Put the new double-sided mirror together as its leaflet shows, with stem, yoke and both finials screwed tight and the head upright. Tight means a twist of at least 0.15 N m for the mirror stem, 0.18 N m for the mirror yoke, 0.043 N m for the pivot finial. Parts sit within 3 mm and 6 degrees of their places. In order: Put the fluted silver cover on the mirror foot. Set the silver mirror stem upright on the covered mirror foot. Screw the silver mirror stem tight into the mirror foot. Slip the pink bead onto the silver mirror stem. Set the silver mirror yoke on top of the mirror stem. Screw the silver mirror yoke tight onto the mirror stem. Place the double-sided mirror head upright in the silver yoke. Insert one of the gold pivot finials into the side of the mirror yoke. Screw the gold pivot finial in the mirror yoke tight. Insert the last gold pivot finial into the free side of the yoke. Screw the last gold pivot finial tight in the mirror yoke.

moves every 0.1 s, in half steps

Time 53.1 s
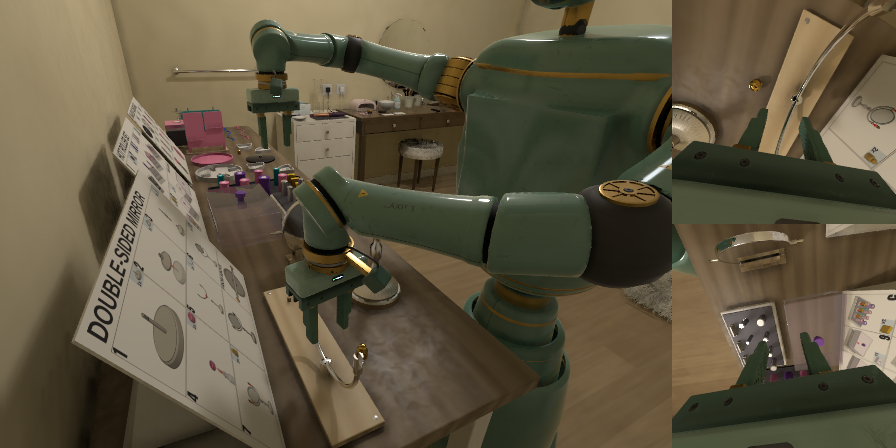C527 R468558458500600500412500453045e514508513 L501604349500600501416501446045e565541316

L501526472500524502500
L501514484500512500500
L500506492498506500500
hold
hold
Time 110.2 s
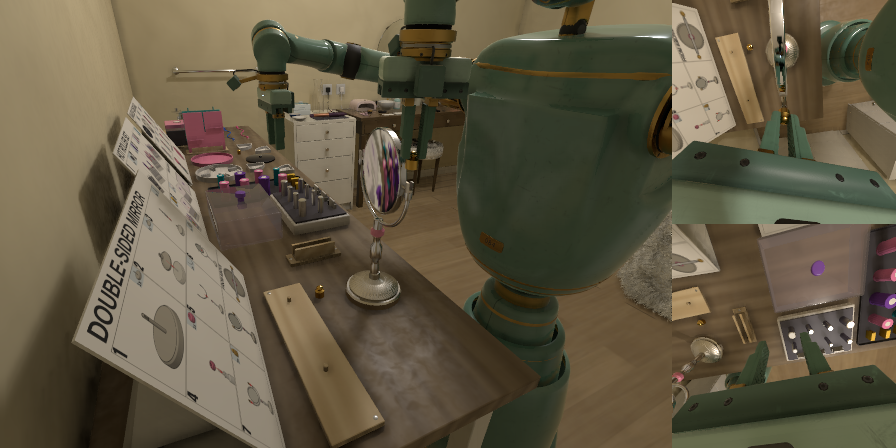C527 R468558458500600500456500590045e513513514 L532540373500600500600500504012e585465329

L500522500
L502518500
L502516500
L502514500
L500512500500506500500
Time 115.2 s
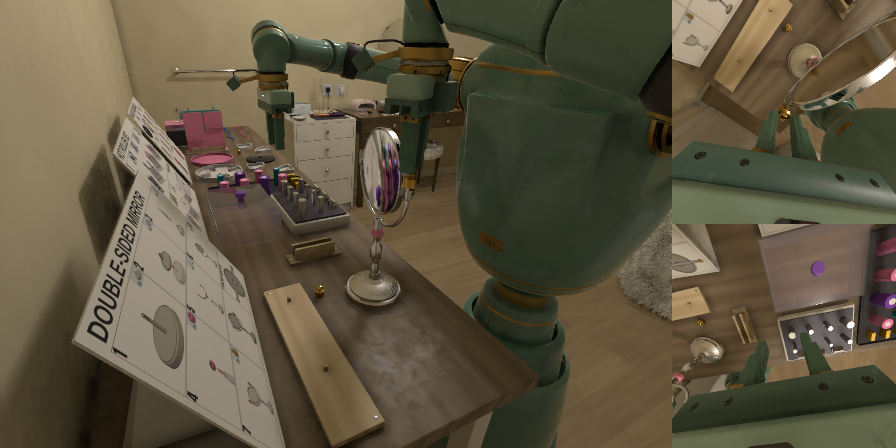C527 R468558458500600500456500590045e513512514 L531544373500600500551500586019e568505313

L502496500500398500500
L500496500500396500500
L500498500500398500500
L502498500500398500500
L502498500502398500500
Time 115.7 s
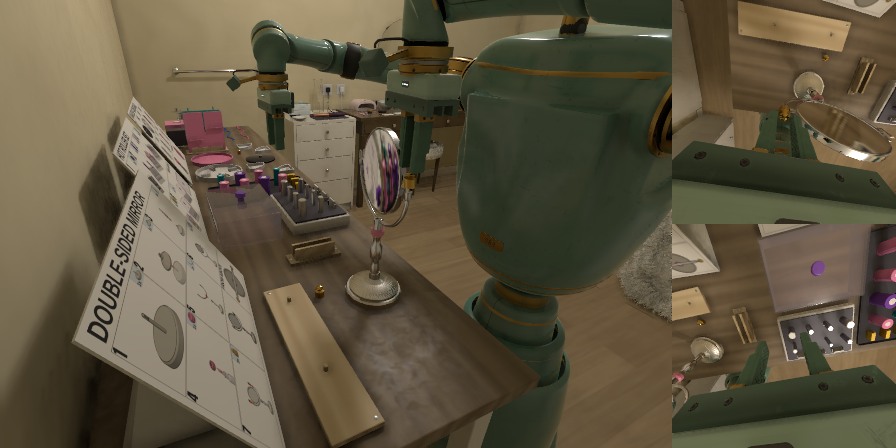C527 R468558458500600500456500590045e513512514 L531544374500600500456500590019e572492314

L502498500502398500500
L502498500500398500500
L500498500500396500500
L500498502500396500500e519450527
L502498500500396500500
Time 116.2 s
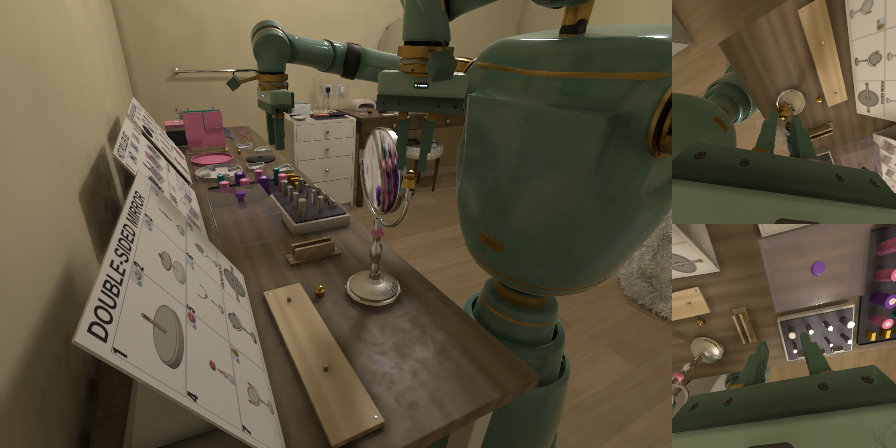C527 R468558458500600500456500590045e513513514 L531544374500600500401500512019e577479318

L502498500500396500500
L502498500500398500500
L500498500500396500500e511476516
L500500500500396500500e502494506
L502500498500396500500e500500500
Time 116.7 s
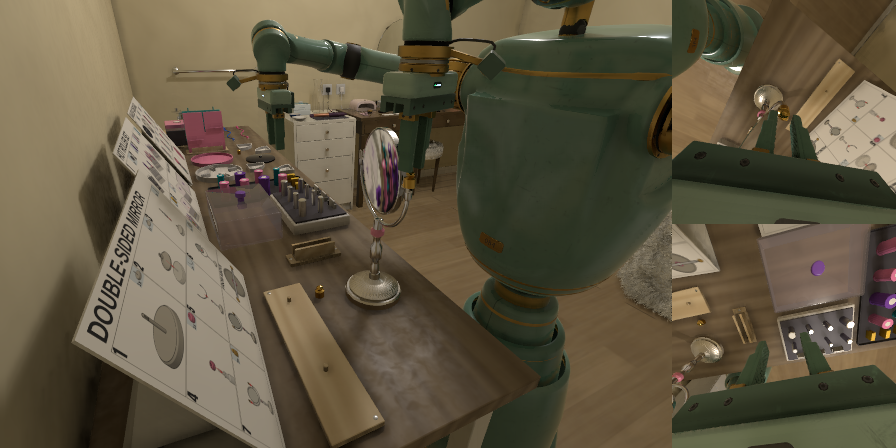C527 R468558458500600500456500590045e513513514 L531544373500600500436500423019e581471324

L502498500502398500500e500500498
L502498500502396500500e500500500
L500500500500396500500e498502500
L500500500500398500500e498502500
L502500500502396500500e500500500
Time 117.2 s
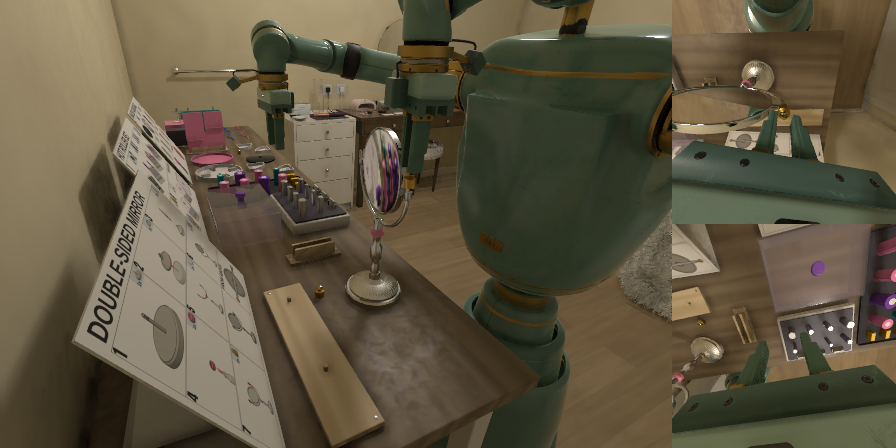C527 R468558458500600500456500590045e513512514 L531544373500600500529500404019e581471324

L502500500502396500500e500500500
L502498500500398500500e500500500
L502498502500396500500e502496504
L502500502500396500500
L502500500500402500500
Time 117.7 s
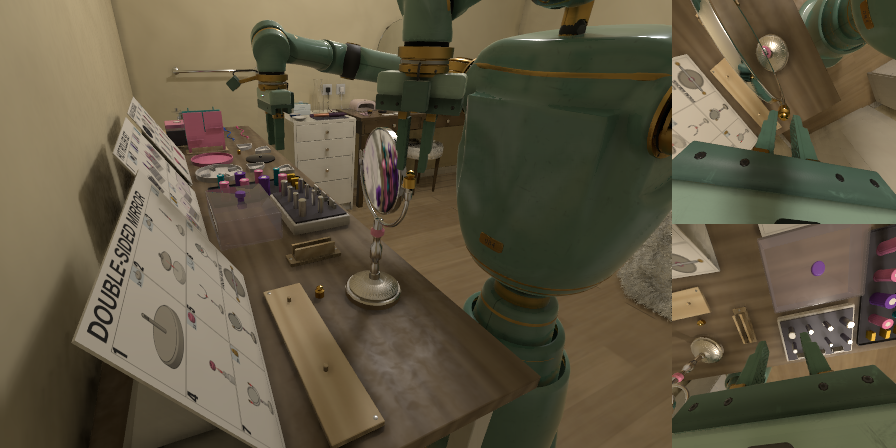C527 R468558458500600500456500590045e513513514 L531544373500600500596500472019e582469326

L500506500500424500500
L500516500502452500500
L500516500502478500500
L502508500500492500500
L502502500
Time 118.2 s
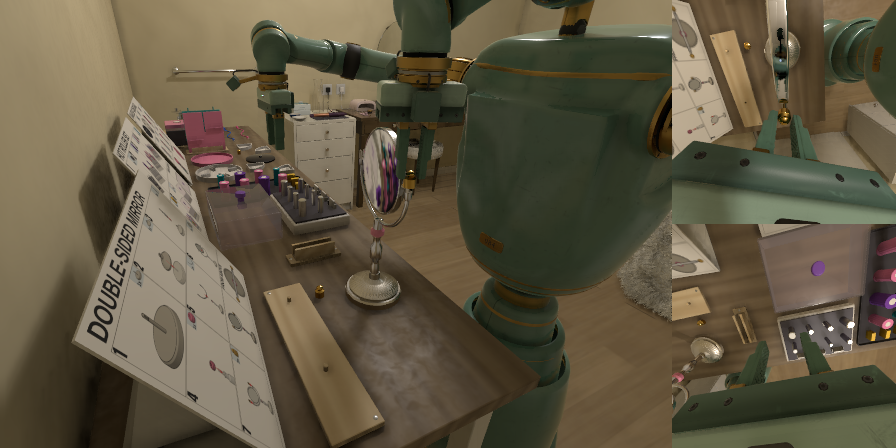C527 R468558458500600500456500590045e513513514 L531547373500600500600500504019e583465330

hold
hold
hold
L500500500500500500481
hold
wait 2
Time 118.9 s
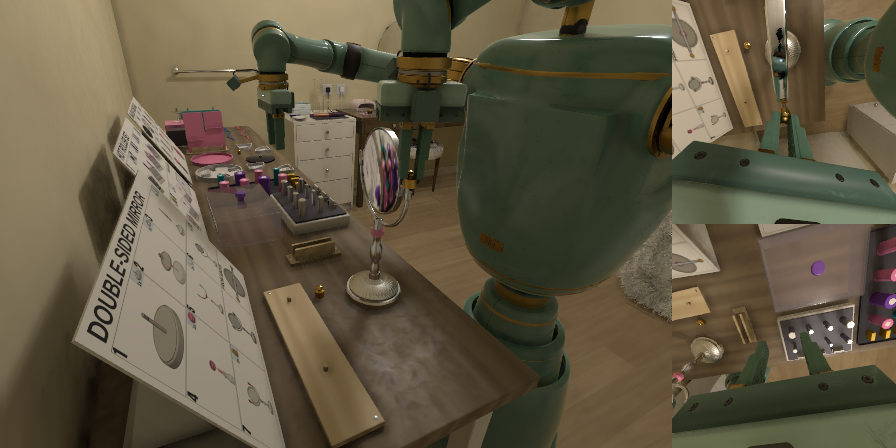C527 R468558458500600500456500590045e513513514 L531547373500600500600500504012e583465330

L500500500500524502500
L500500502500566502500
L500500500500594500500
L500500500500602500500
L500500502500602500500
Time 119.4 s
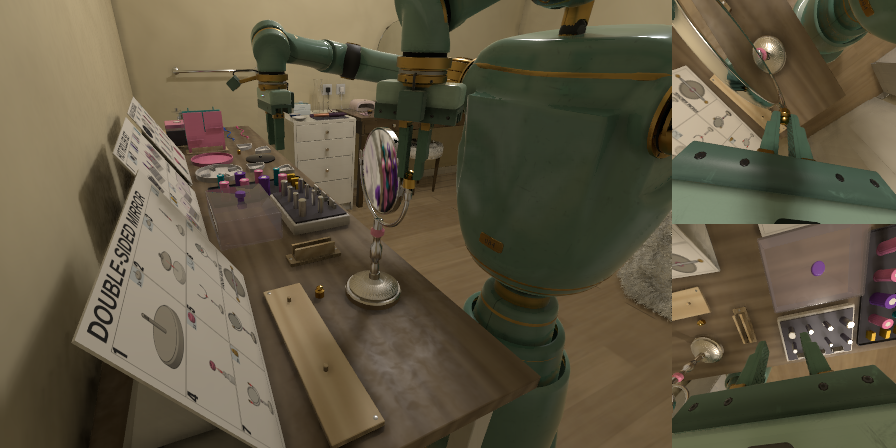C527 R468558458500600500456500590045e513513514 L531547373500600500584500445012e580473323

L500500500500602500500
L500500500502600500500
L500500500500600500500
L500500502500602500500
L500500502500602500500
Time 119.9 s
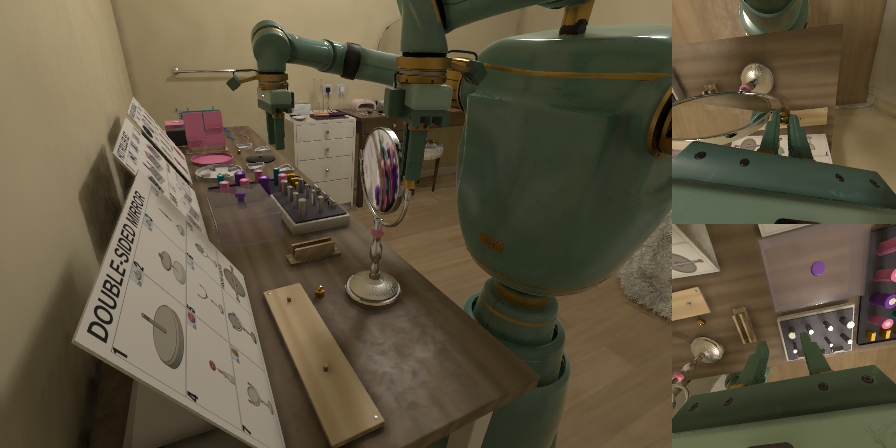C527 R468558458500600500456500590045e513513514 L531547373500600500501500400012e575485316

L502500500500600500500
L502500500500600500500
L502500500500602500500
L502500500500602500500
L502500500500600500500
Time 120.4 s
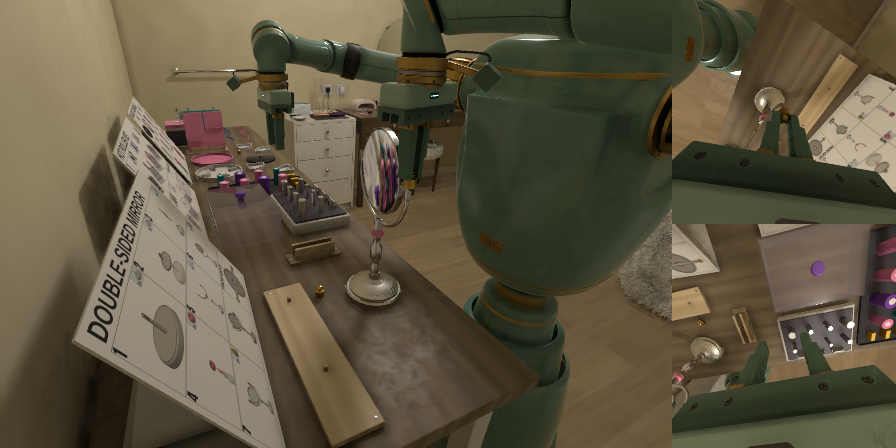C527 R468558458500600500456500590045e513513514 L531547373500600500418500443012e571497313

L502500500500600500500e484550495
L502500500500602500500
L502500500500602500500
L502500500500600500500
L502500500500602500500
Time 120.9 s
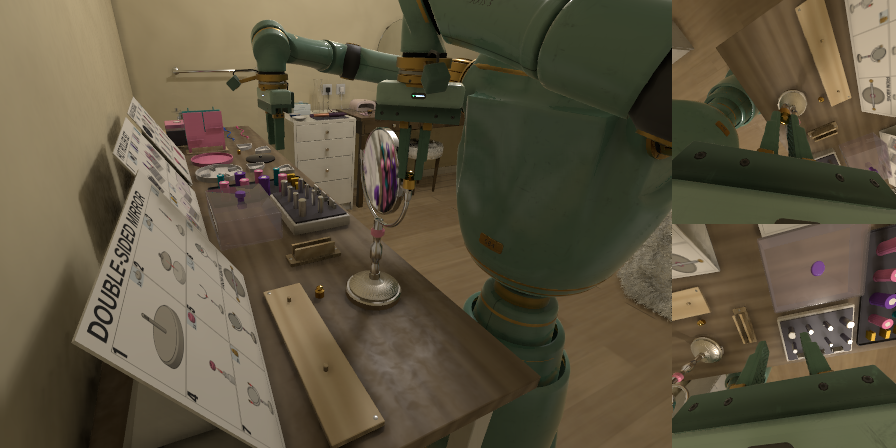C527 R468558458500600500456500590045e513513514 L531547374500600500407500536012e567509313

L502500500500602502500
L500500500500602502500e498516500
L500500500500600500500e502500498
L502500502500600500500e500504500
L502500502500602500500e498504502
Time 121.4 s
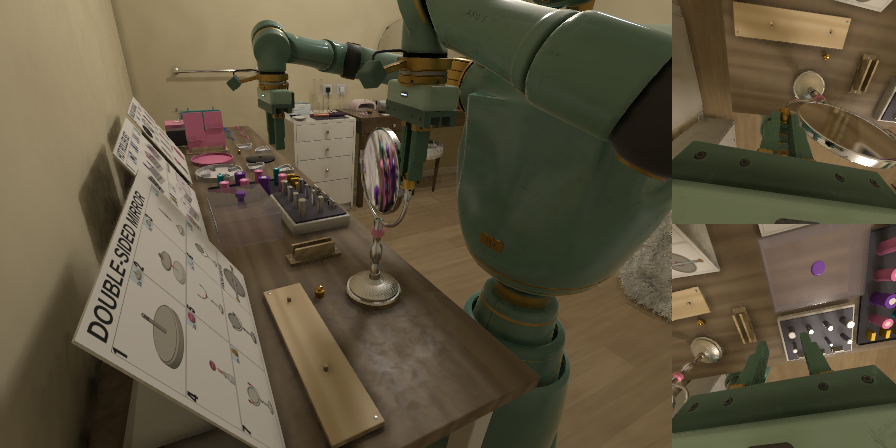C527 R468558458500600500456500590045e513512514 L531547374500600500478500597012e566514313

L502500500500602500500e500500500
R502498500 L502500502500602500500e500500500
L502500502500600500500e500502500
L500500502500602500500e498502502
L500500502500602500500e498502502
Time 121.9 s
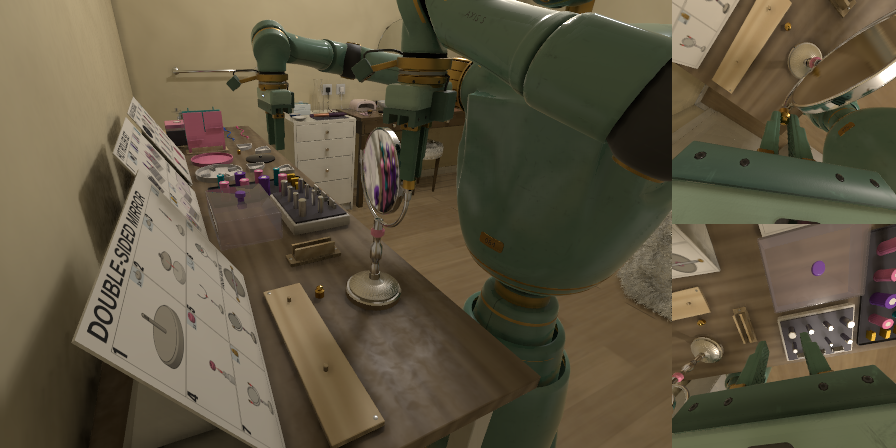C527 R468558458500600500456500590045e513512514 L531547373500600500568500573012e565514313

L502500502500578502515e498504502
L502500502500538502507
hold
L500500500
hold
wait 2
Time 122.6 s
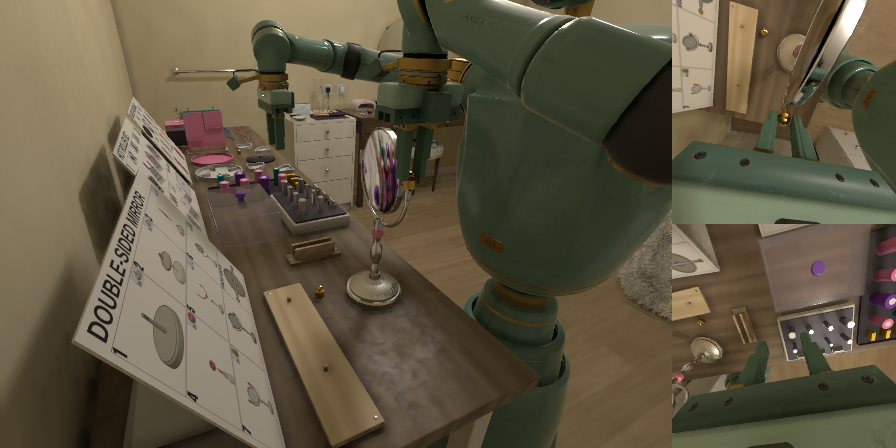C527 R468558458500600500456500590045e513513514 L531547373499600500589501545019e565515313

L502490500500484500500
L502480500500464500500
L502484500500436500500
L500492500500410500500
L500496500502398500500
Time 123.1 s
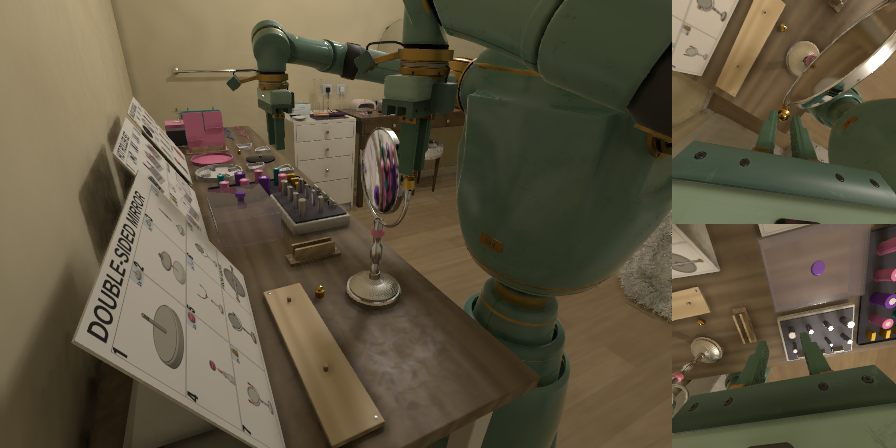C527 R468558458500600500456500590045e513513514 L531544374499600500559501581019e567506313

L502496500502398500500
L502496500500398500500
L500496500500396500500
L500498500502396500500
L502498500502396500500
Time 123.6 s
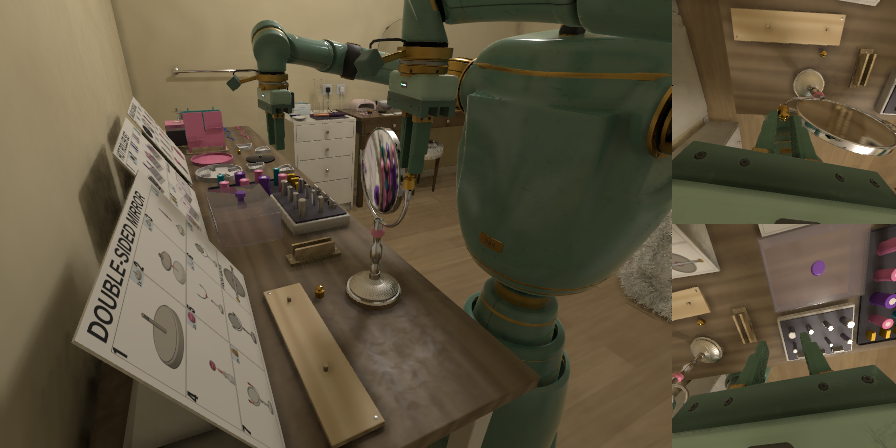C527 R468558458500600500456500590045e513513514 L531544374500600500465500594019e572493313

L502498500500398500500
L502498500500396500500
L502498500500396500500
L502498500500396500500
L502498502500396500500
